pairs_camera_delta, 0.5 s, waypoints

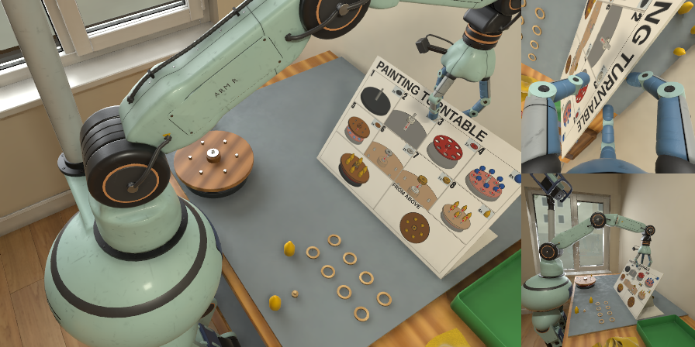R 384 -136 877, -8 69 72, 83 -36 43, 58, tips 0 -37 147, 32 18 147, -32 18 146. Base. Camera 844, -1 -65 -76

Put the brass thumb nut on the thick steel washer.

position x=+0 y=+0 z=+0 grip=-18 thumb thumb_x=+0 thumb_y=+10 thumb_z=+0 index index_x=-8 index_y=-5 index_z=+0 middle middle_x=+8 middle_y=-5 middle_z=+1
